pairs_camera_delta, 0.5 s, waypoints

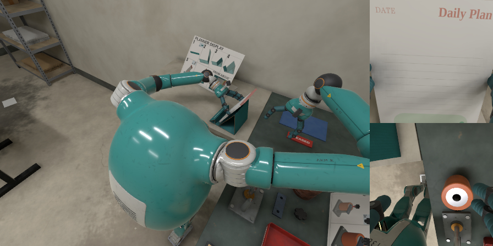R 399 10 753, -23 56 80, 75 62 -22, 104, tips 0 -61 145, 12 60 147, -12 60 147. L 283 -96 996, 68 73 -7, -63 54 -55, 126, tips 0 80 143, 12 -80 143, -12 -80 143. Base. Camera 1633, 4 -68 -73

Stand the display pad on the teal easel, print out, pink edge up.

R: position x=+0 y=+0 z=+0 grip=-1 thumb thumb_x=+0 thumb_y=+0 thumb_z=+0 index index_x=+0 index_y=+0 index_z=+0 middle middle_x=+0 middle_y=+0 middle_z=+0 | L: position x=-3 y=+7 z=+9 rotation rx=-0.5 ry=+0.4 rz=-0.4 thumb thumb_x=+0 thumb_y=-23 thumb_z=+7 index index_x=+0 index_y=+18 index_z=+6 middle middle_x=+0 middle_y=+20 middle_z=+7 | base forward=+0 left=+0 turn_left=+0.0
